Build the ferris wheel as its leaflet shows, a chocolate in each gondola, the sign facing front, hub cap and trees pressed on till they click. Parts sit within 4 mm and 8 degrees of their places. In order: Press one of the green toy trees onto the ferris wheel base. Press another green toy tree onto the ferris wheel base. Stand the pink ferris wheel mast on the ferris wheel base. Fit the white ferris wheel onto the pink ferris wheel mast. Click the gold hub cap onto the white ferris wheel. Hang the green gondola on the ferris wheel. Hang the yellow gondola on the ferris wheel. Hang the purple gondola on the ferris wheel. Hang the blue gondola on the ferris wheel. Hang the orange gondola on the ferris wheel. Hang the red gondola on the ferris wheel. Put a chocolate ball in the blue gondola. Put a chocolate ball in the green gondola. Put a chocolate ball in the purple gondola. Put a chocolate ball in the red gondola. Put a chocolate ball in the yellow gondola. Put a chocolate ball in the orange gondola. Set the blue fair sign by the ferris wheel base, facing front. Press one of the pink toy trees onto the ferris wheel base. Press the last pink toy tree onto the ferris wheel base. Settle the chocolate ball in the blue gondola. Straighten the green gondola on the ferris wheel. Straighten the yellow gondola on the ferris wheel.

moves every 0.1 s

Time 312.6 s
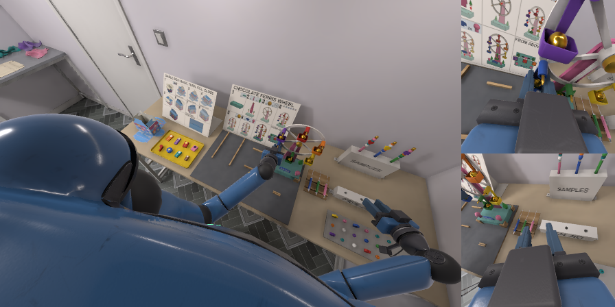C557 R634656294509553584599500489033e559657223 L560671371546537581589486456019e467655277

hold
L500498500
L500497501
L500497501
hold
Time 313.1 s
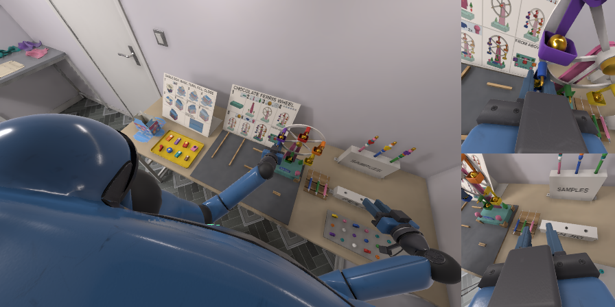C557 R634656294509553584599500489033e559657223 L560670371546537581589486456019e468655277

hold
hold
L498500499506500505500
L497500499511500509500
L498500500507500507500
